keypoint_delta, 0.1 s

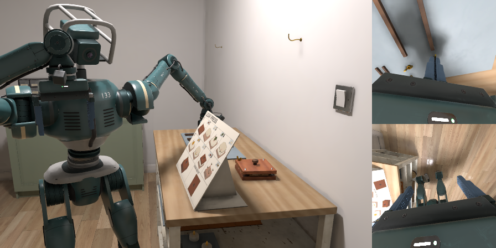R -305 182 729, 0 100 0, -85 0 -53, 110. L 112 463 1556, 0 100 0, -32 0 -95, 2. Base. Camera 516, 0 23 97, 100 0 0

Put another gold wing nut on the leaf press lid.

R500500500 L532490452508501504491501497 B500500500
